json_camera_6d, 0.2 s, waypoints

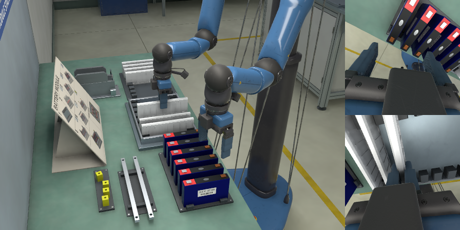R -39 -44 1582, 0 84 54, -25 -52 82, 14. L 125 89 1173, 0 85 53, -57 -43 70, 94. Base. Camera 895, 0 -85 -53
{"right": {"position": [-0.039, -0.044, 1.582], "rotation": [-0.968, 0.131, -0.213, -0.250, -0.519, 0.817], "gripper": 0.014}, "left": {"position": [0.125, 0.089, 1.173], "rotation": [-0.821, 0.302, -0.484, -0.571, -0.435, 0.696], "gripper": 0.094}, "base": [0.000, 0.000, 0.000]}

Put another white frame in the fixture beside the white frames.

{"right": {"position": [-0.037, -0.037, 1.577], "rotation": [-0.968, 0.130, -0.213, -0.250, -0.514, 0.820], "gripper": 0.007}, "left": {"position": [0.125, 0.089, 1.174], "rotation": [-0.821, 0.302, -0.484, -0.571, -0.435, 0.696], "gripper": 0.094}, "base": [0.000, 0.000, 0.000]}
